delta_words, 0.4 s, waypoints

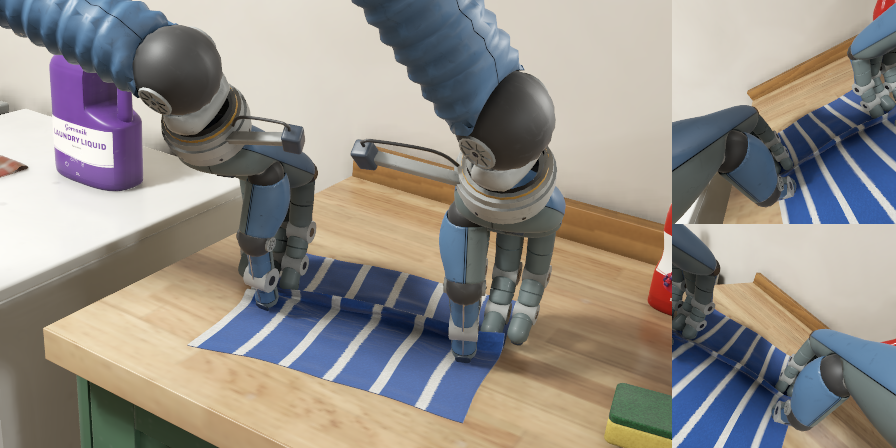R 180 492 850, 0 100 -1, 37 1 93, 22, tips 26 48 199, 37 94 200, 7 97 200, -22 97 194. L -39 492 937, 6 100 -2, -37 1 -93, 18, tips 27 -50 198, 37 -92 200, 7 -96 199, -22 -97 194. Camera 1428, 3 41 91, 100 -6 0

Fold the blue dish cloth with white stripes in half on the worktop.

R down 3 away 1 cw 1 close 20t500512499i500489500m500490500r500492500 L left 1 down 4 near 1 tipnear 1 close 16t500492499i500511500m500507501r500508500
